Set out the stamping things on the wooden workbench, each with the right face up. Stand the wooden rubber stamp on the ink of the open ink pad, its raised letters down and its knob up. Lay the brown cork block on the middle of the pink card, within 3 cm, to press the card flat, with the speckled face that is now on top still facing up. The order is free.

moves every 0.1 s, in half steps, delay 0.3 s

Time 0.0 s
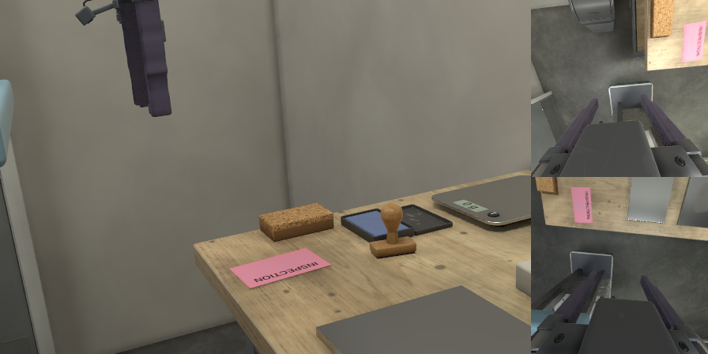C516 R472522392500600500537500407080e414415405 L447539504500600500537500407080e400419498

hold
R503504511
R510512528
R520526556
R531538582
R537548604
R542554616
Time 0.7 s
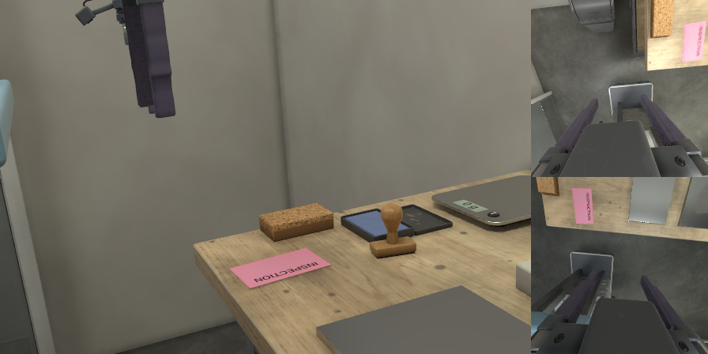C516 R473523395500600500537500407080e415415406 L447539505500600500537500407080e400419498

R542558620
R544560621
R544560621
R545560622
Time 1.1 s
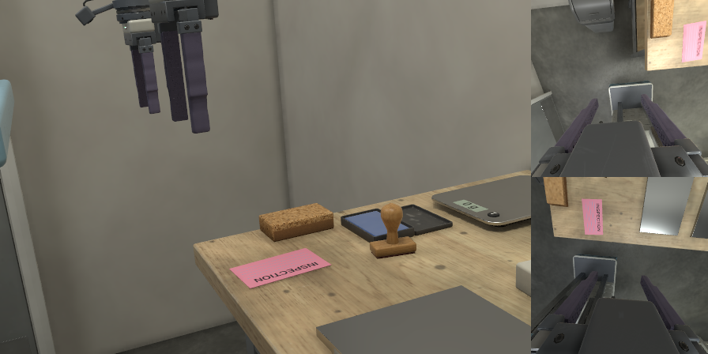C516 R479531412500600499537499407080e424416408 L447539504500600500537500407080e400419498

R545562622
R545564622
R545564622
R545566620
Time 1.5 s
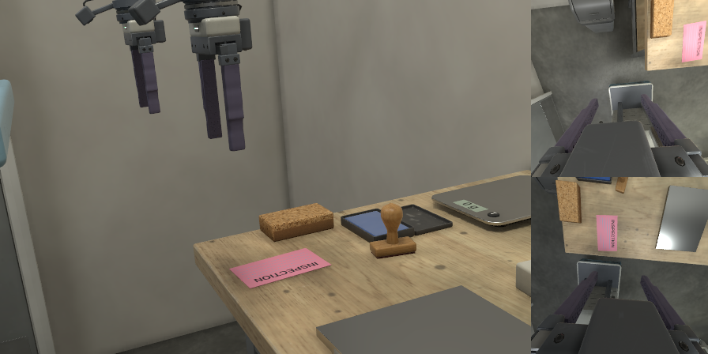C516 R486541432500600499537499407080e438422417 L447539504500600500537500407080e400419498

R543568619
R544570617
R544572617
R543574614501498498500
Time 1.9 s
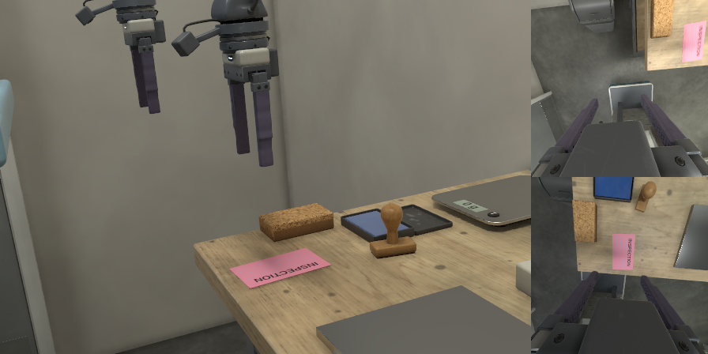C516 R493552452500600499537499407080e450431430 L447539505500600500537500407080e400419498

R540578608
R537580600
R530576580
R521566554
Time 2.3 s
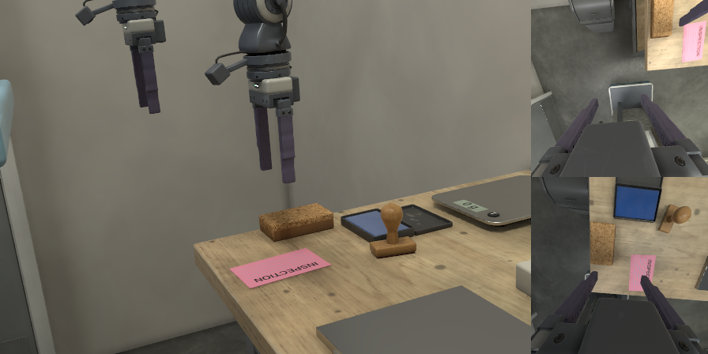C516 R500565472500600499537499407080e459445443 L447539505500600500537500407080e400419498

R512546529
R507524513
hold
hold
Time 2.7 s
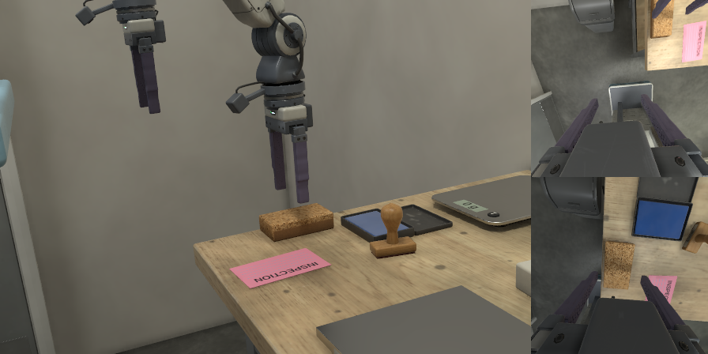C516 R505577485500600499537499407080e464460453 L447539505500600500537500407080e400419498

hold
R501520498
R504538497500502500500
R502550496
R503546499
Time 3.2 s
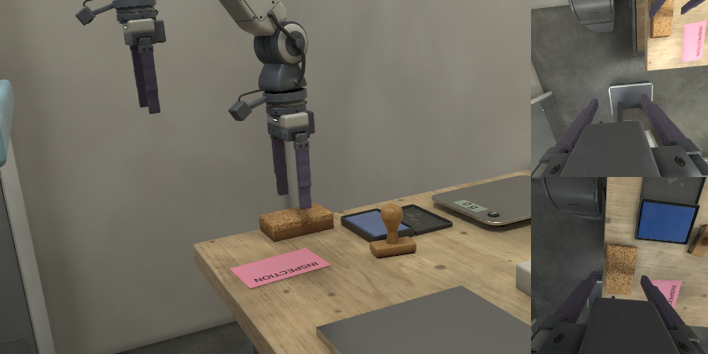C516 R505579486500600500537500407080e464463454 L447539505500600500537500407080e400419498

R500530500
R500516500
hold
R500500500502500501460
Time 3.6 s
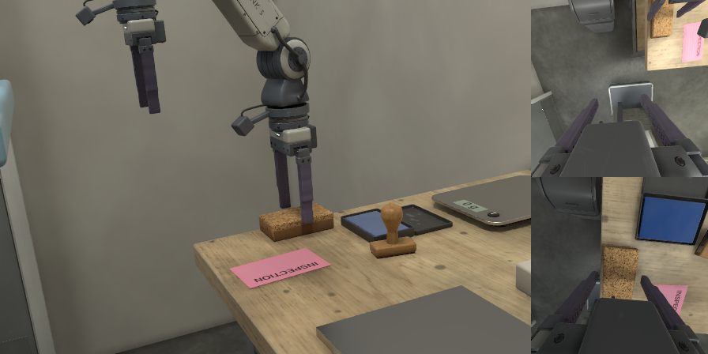C516 R506586485500600500537500407080e466468455 L447539505500600500537500407080e400419498

R500500500502500501460
R500500500500500500460
R500500500500500500490
R499496502500500500490
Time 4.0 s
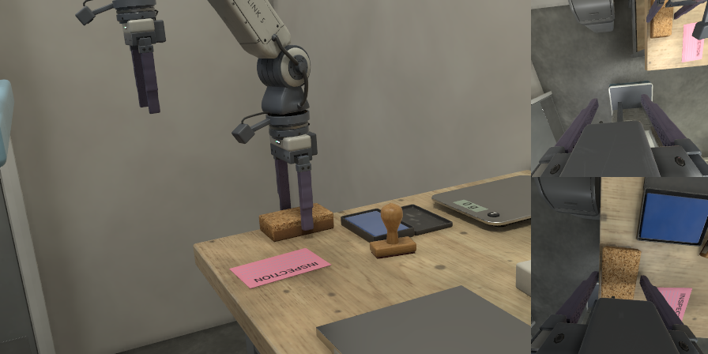C516 R506588485500600500537500407062e467470455 L447539504500600500537500407080e400419498

R500480500500500500490
R500462500
R500448500
R498448499
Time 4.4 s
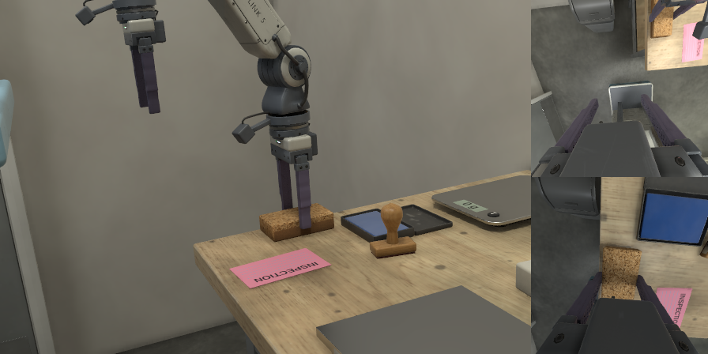C516 R506588485500600500537500407061e467470455 L447539505500600500537500407080e400419498

R500462500
R500480500
hold
hold
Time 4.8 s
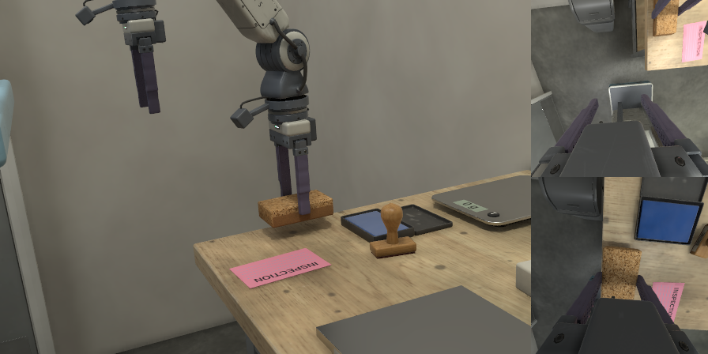C516 R506581485500600500537500407061e465464454 L447539504500600500537500407080e400419498

R497492485500498500500
R491488466
R486486433500496500500
R480490407500496500500
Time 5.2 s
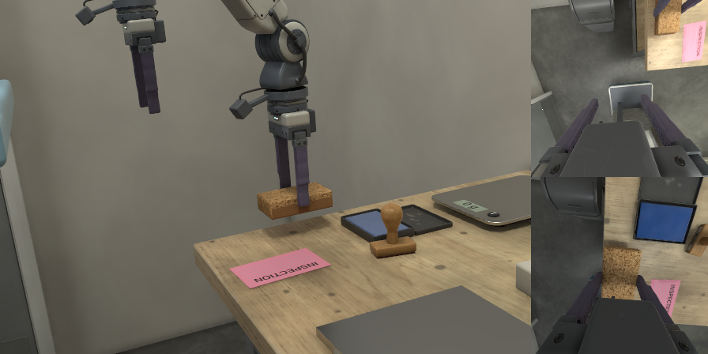C516 R506578485500600500537500407061e465463454 L447539505500600500537500407080e400419498

R476496385500494500500
R473504377500494500500
R472518378499494502500
R475530386499494502500
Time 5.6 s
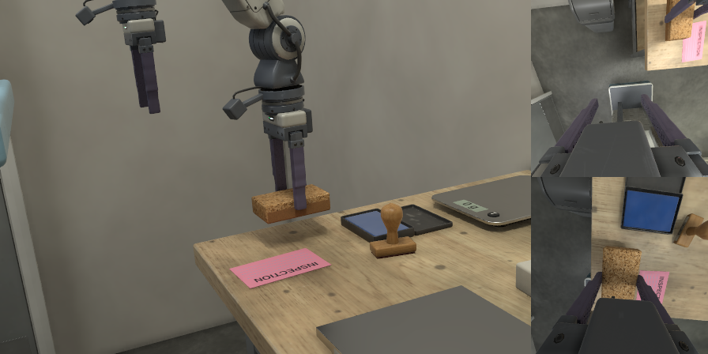C516 R503576474500600500539500408061e465457449 L447539505500600500537500407080e400419498

R480542412
R487548441498496499500
R493544471
R497534489
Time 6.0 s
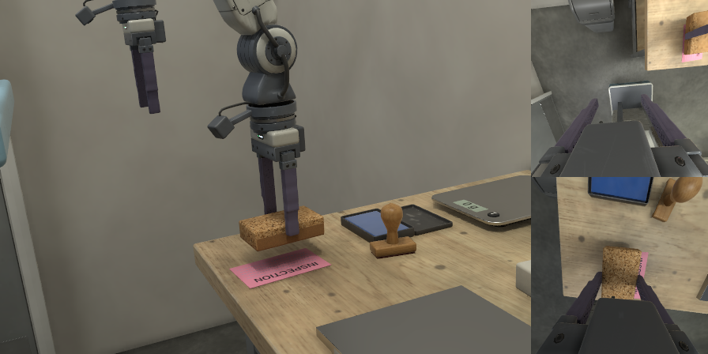C516 R499580454500600500542501409061e467452439 L447539505500600500537500407080e400419498

R499520497
hold
hold
hold
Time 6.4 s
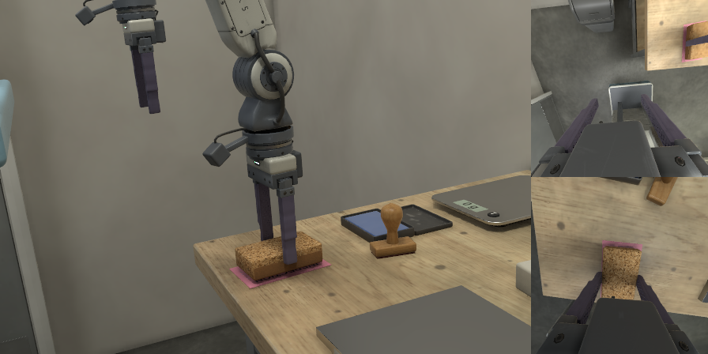C516 R498587449500600500543500410061e470455437 L447539504500600500537500407080e400419498

R500500500500500500519
hold
hold
hold
R500496500
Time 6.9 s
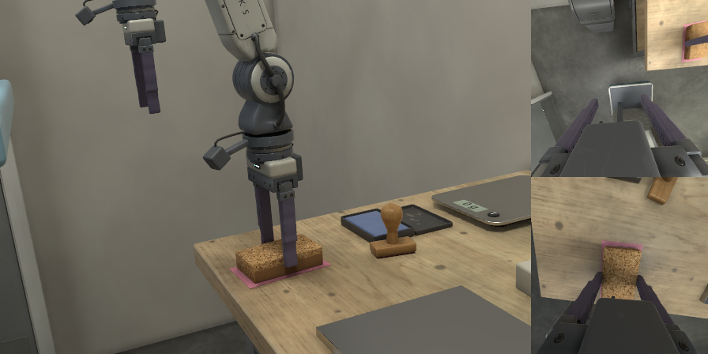C516 R498587448500600500543500410066e471456437 L447539504500600500537500407080e400419498

R500482500
R504462500500502500500
R523442503500506500500
R549432506500512500500
R583430511500518500500
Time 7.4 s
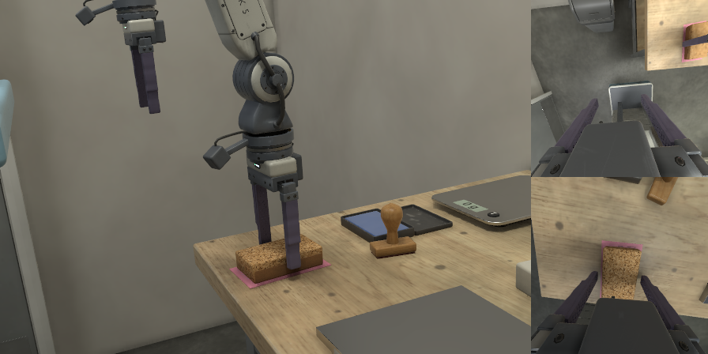C516 R498587448500600500543500410080e471456437 L447539505500600500537500407080e400419498

R606436514500522500500
R621444515500524500500
R627452517500524500500
R627464517500522500500
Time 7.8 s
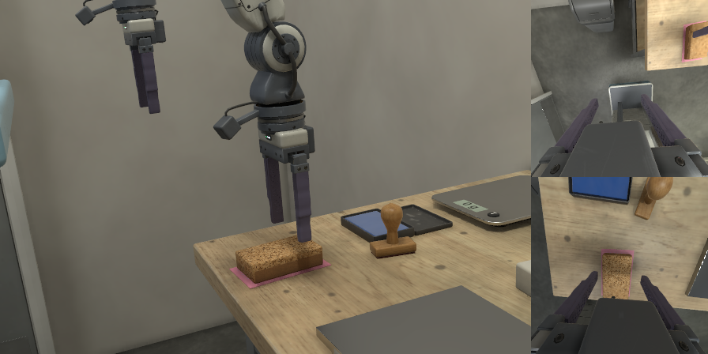C516 R505576449500600500538500408080e468451434 L447539505500600500537500407080e400419498

R621476515500520500500
R596496511500516500500
R566508508501512498500
R536512506501508498500
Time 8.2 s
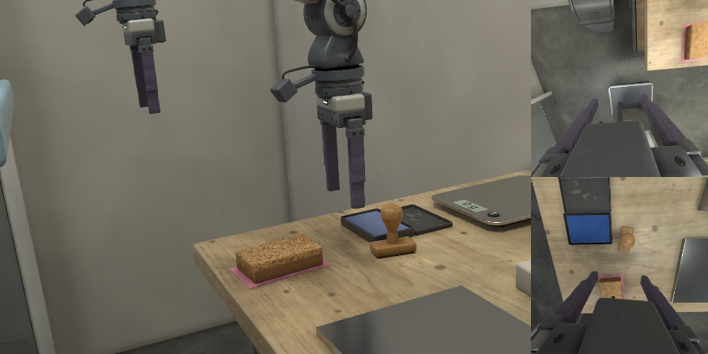C516 R526568452500600500525500403080e473457433 L447539504500600500537500407080e400419498

hold
hold
hold
hold
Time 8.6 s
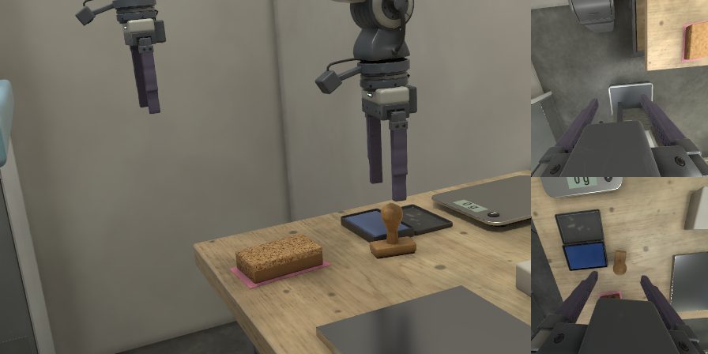C516 R539568454500600500517500401080e478468433 L447539504500600500537500407080e400419498

R502516501
R502534501
R502556501
R501566498
R500562500
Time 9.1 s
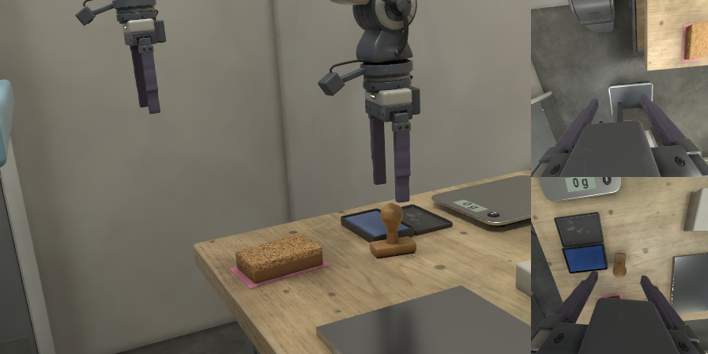C516 R539568454500600500516500401080e479469433 L447539504500600500537500407080e400419498

R500548500
R500528500
hold
hold
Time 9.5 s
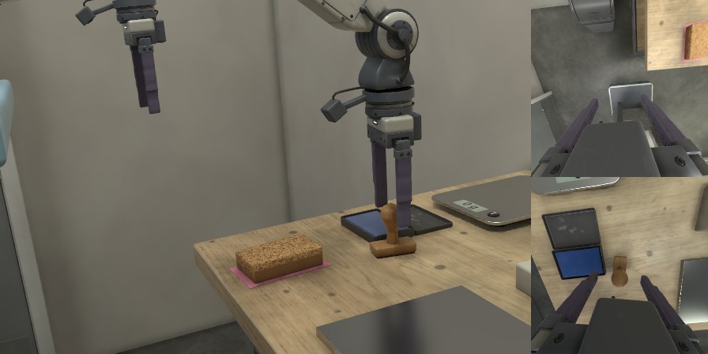C516 R540579454500600500516500401080e481476434 L447539505500600500537500407080e400419498

R500500500500500500460
R500500500500500500460
R500498500500500500460
R500500500500500500460
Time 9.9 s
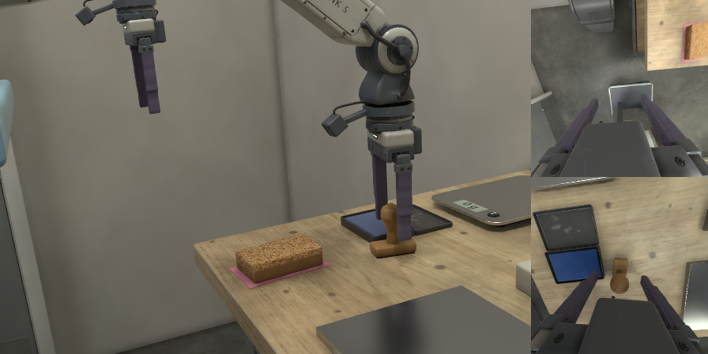C516 R540582454500600500516500401080e481479434 L447539504500600500537500407080e400419498

hold
hold
R500496500
R500480500
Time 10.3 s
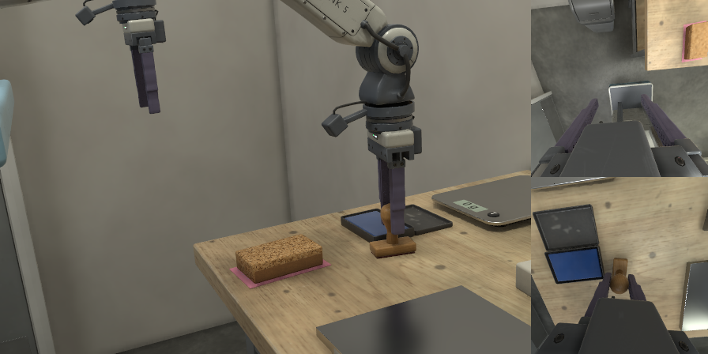C516 R540582454500600500516500401030e481479434 L447539504500600500537500407080e400419498

R500462500
R500448500
R500446500
R498462499
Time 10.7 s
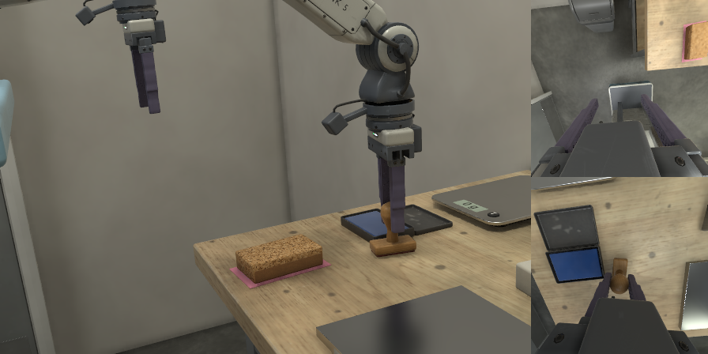C516 R540581454500600500516500401030e481478434 L447539504500600500537500407080e400419498

hold
hold
hold
R501494503500506500500
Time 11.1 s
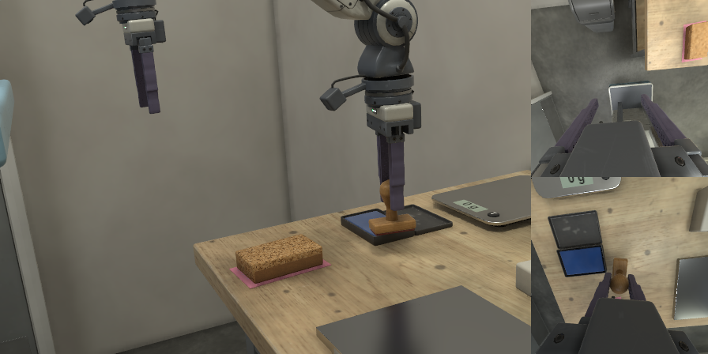C516 R540573454500600500516500401030e480472433 L447539504500600500537500407080e400419498

R501492507500514500500
R499488515500526500500
R498488521500534500500
R496488528500542500500
R497490530500544500500
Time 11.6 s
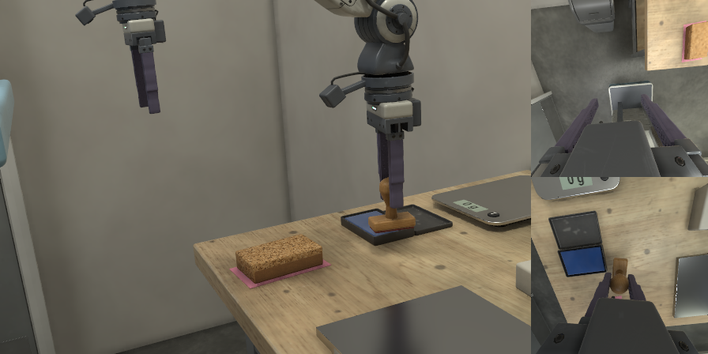C516 R540572454500600500513500401030e479472433 L447539504500600500537500407080e400419498

R496492532500546500500
R498492533500548500500
R496494532500548500500
R498496533500548500500
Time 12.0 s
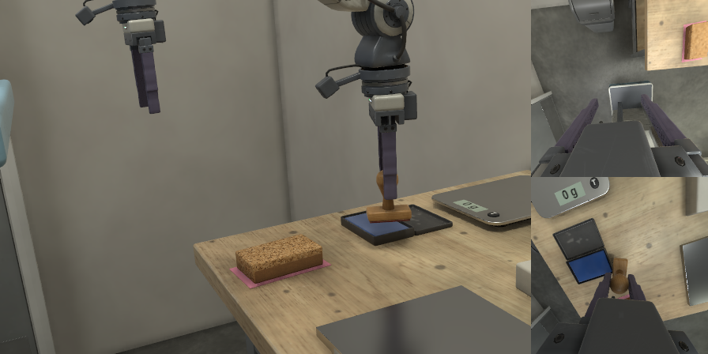C516 R539570458500600500491500400030e479472436 L447539504500600500537500407080e400419498

R498498533500548500500
R495500534500548500500
R495502534500546500500
R496504532501546498500
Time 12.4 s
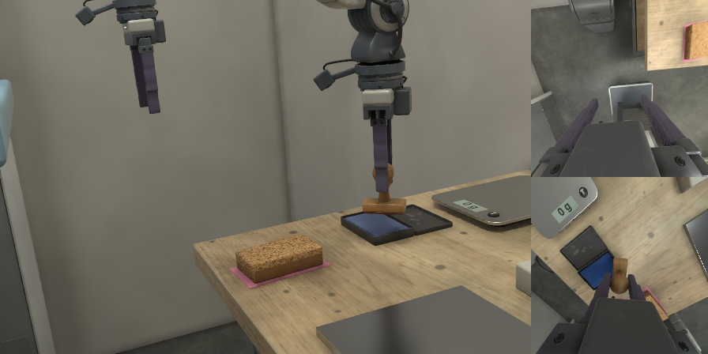C516 R539569464500600500464500407030e478473438 L447539504500600500537500407080e400419498

R498506533501546498500
R496510532500548500500
R497514530500548500500
R497518526502548501500
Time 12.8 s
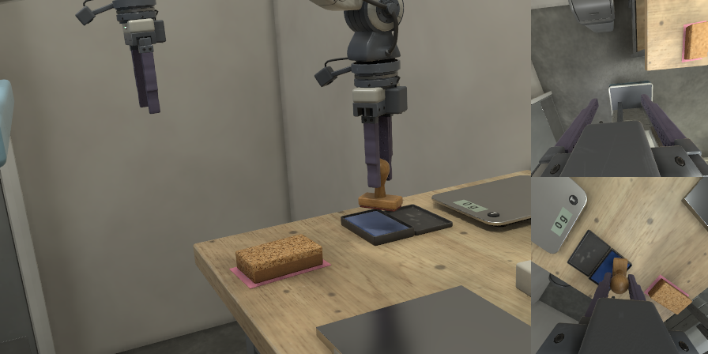C516 R538569469500600500440500420030e477476441 L447539504500600500537500407080e400419498

R499522522502546501500
R499524518500544500500
R499524511500538500500
R499522506500530500500
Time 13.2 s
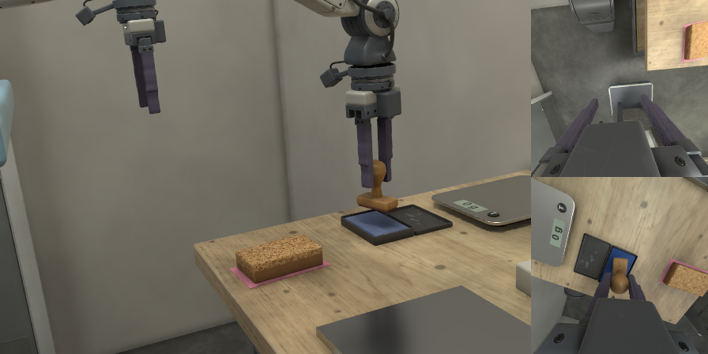C516 R538572475500600500420500440030e477480444 L447539505500600500537500407080e400419498

R499522502501520498500
R500524500
hold
R500508500500500500500
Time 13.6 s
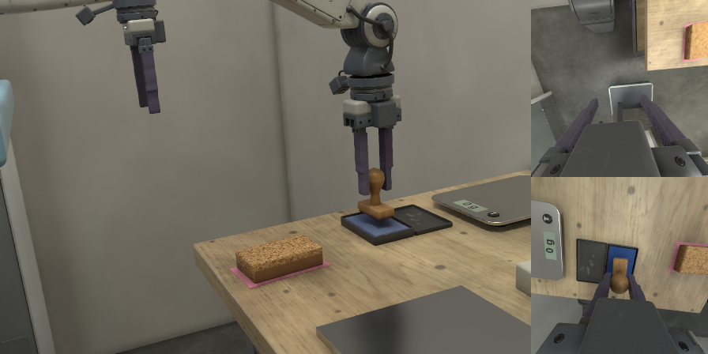C516 R538575477500600500408500460030e477484446 L447539505500600500537500407080e400419498

hold
hold
hold
R500500500500500500540
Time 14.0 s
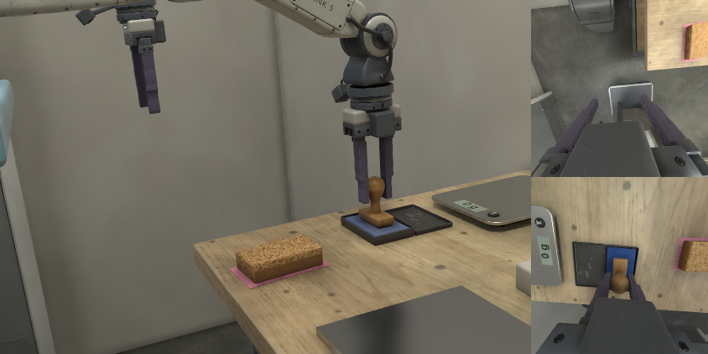C516 R538579477500600500407500464030e478486446 L447539504500600500537500407080e400419498

R500500500500500500540
R500500500500500500529
hold
hold
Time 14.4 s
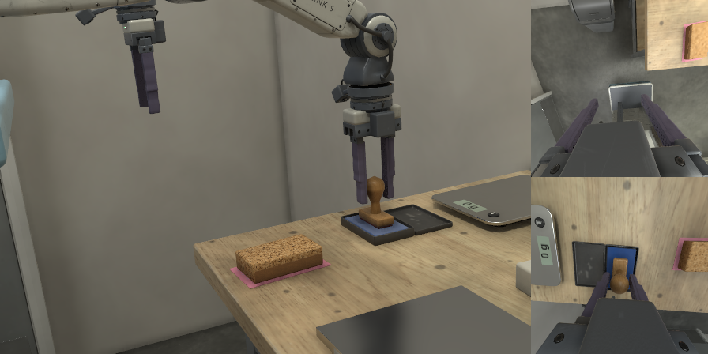C516 R538579477500600500407500464051e478486446 L447539505500600500537500407080e400419498

hold
R500488500
R500468500
R495438497
R486410492
R468394483
